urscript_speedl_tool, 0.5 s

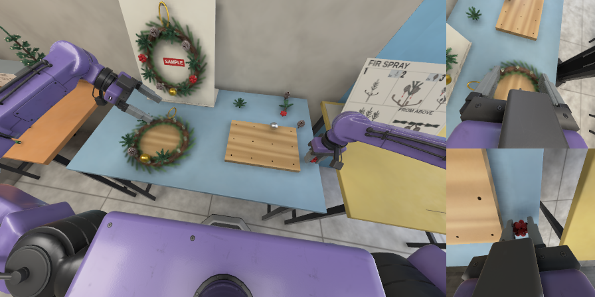R 359 537 272, 0 100 0, 100 0 -5, 29. L -240 365 380, 70 71 -7, -10 -1 -100, 84. Base. Camera 570, 0 86 52, 100 0 0

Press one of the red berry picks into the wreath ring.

speedl(in_tool([-0.008, -0.043, -0.160, 0.00, -0.01, 0.33]), a=5) # right
rq_move(198) # right
speedl(in_tool([0.000, 0.000, 0.000, 0.00, 0.00, 0.00]), a=5) # left
rq_move(27) # left
set_base([0.000, 0.000, 0.000])
